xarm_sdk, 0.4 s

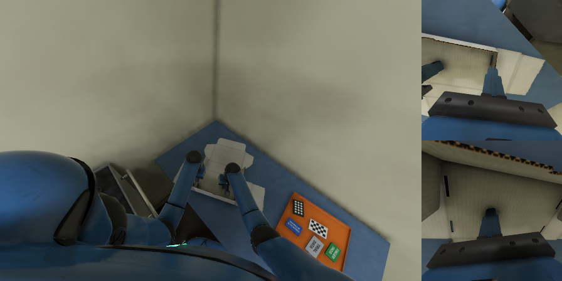R 477 55 15, 1 13 -99, -32 94 12, 0. L 441 213 86, 0 0 -100, 2 100 0, 0. Base. Camera 100 23 893, 61 19 -77, 30 -95 0
right.set_servo_cartesian([477.4, 54.7, 15.3, 173.2, 2.9, -161.4])
right.set_gripper_position(0)
left.set_servo_cartesian([440.6, 213.3, 86.1, 179.8, -0.1, 178.9])
left.set_gripper_position(0)
base.move(0.0, 0.0, 0.0)

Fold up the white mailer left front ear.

right.set_servo_cartesian([474.1, 52.5, 2.1, 173.3, 2.5, -161.4])
right.set_gripper_position(2)
left.set_servo_cartesian([446.0, 212.9, 83.9, 179.9, 0.0, 178.8])
base.move(0.0, 0.1, 0.0)
